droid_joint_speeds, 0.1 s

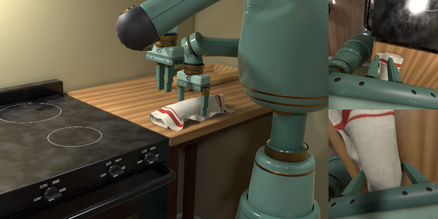R joints 31 2 -67 84 68 -117 24, 325 36 24, 0 0 -100, 99 -15 0, 95. L joints 39 55 -63 131 96 -115 7, 293 224 142, 0 0 -100, 99 -15 0, 22. Torso joints 534. Base. Camera -465 1164 472, 60 -74 -31, -77 -63 2

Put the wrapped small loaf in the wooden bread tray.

[0.00, 0.00, 0.00, 0.00, 0.00, 0.00, 0.00, 0.14, 0.00, 0.00, 0.00, 0.00, 0.00, 0.00, 0.00, 0.80, 0.000, 0.000, 0.000, 0.00]
